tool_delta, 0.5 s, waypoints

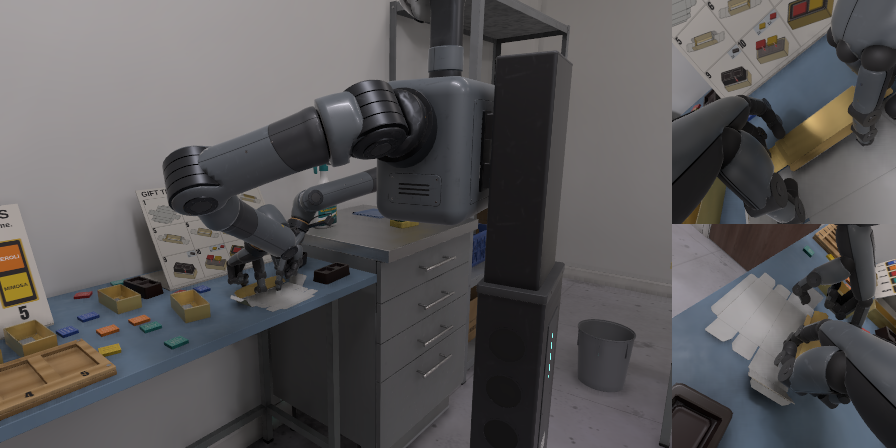R -132 414 1213, 6 100 6, -64 8 -77, 0, tips 35 77 94, 30 110 121, 6 41 64, -13 37 60. L -232 408 1104, 0 100 0, 79 0 -62, 30, tips 17 -14 108, 27 -79 109, 6 -44 75, -13 -40 67. Base. Camera 1229, 0 21 98, 100 2 0

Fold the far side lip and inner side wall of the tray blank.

R500499505502500500500t500500500i500498500m500500500r500500500 L500522492500500500499t501500499i501500500m500500500r500500500 B500500500
